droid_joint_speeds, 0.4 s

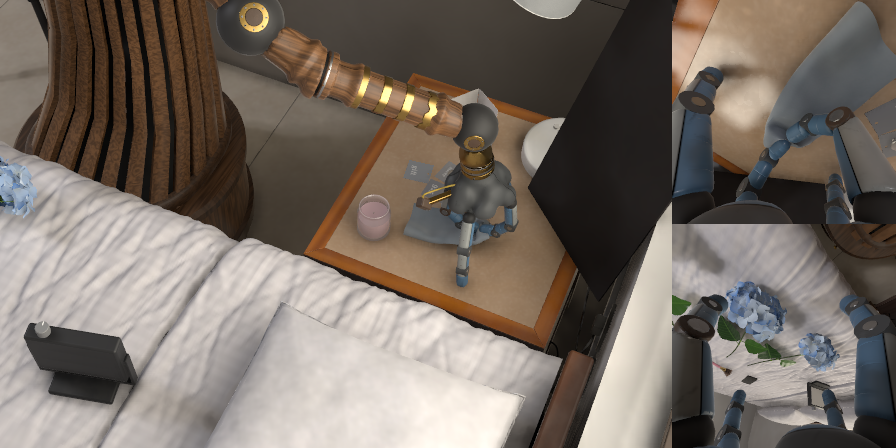R joints 72 38 -123 141 17 -95 -21, 440 -50 275, 38 20 -91, -4 98 20, 195, tips 0 -110 179, 109 0 179, 0 109 179, -109 0 179. L joints 59 48 80 47 -48 -59 -20, 129 966 17, 0 18 -98, 0 -98 -18, 0, tips 0 18 160, 116 0 177, 0 -2 160, -127 0 173. Torso joints 393. Camera 1216 1197 1507, -53 -27 -80, -43 90 -1

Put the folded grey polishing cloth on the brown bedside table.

[0.00, 0.00, 0.00, 0.00, 0.00, 0.00, 0.00, 0.00, 0.000, 0.000, 0.000, 0.000, 0.000, 0.000, 0.000, 0.000, 0.000, 0.000, 0.000, 0.000, 0.00, 0.00, 0.00, 0.00, 0.00, 0.00, 0.00, 0.84, 0.000, 0.028, 0.010, 0.056, 0.000, -0.034, 0.000, -0.073, 0.018, -0.034, 0.000, -0.025, 0.000]
